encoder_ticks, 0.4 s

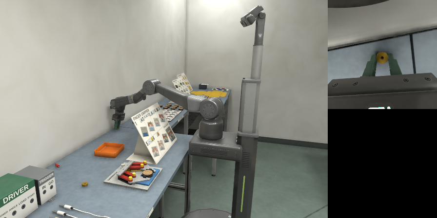R joints 12 84 22 1 61 -5, 838 -224 19, 22 -3 -97, -12 -99 0, 26. Torso joints 534. Base. Camera -125 1458 644, 31 -92 -24, -95 -32 0
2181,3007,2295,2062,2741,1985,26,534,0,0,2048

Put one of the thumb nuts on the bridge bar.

2130,2903,2410,2048,2729,2042,0,534,0,0,2048
